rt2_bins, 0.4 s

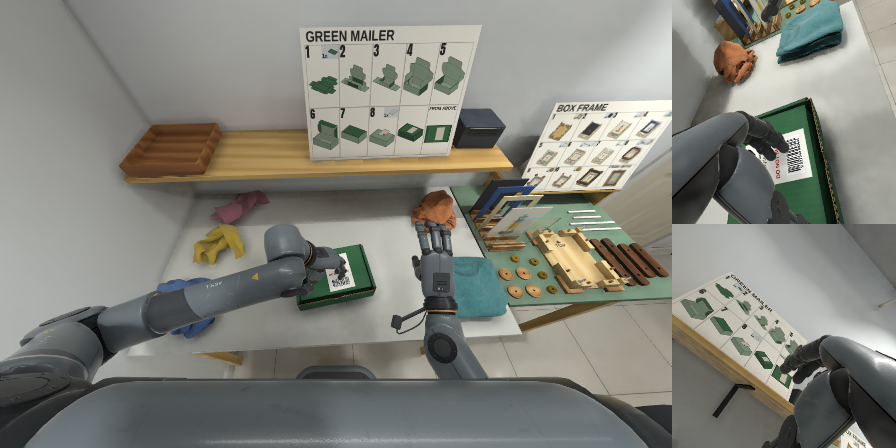R 419 -207 241, 91 -4 -41, 41 -2 91, 84, tips 16 -3 123, 28 97 125, 6 97 125, -17 98 121. L 373 31 125, -14 12 -98, -54 83 18, 78, tips 17 0 124, 28 -93 125, 6 -97 126, -17 -93 121. Base. Head 0 53. Camera 125 0 714, 60 0 -80, 0 -100 0

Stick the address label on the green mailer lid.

0 128 128 128 128 128 128 31 128 128 128 128 128 128 128 128 128 128 128 128 156 186 149 141 134 167 42 128 129 128 128 126 128 128 129 127 128 126 128 128 128 128 128 128
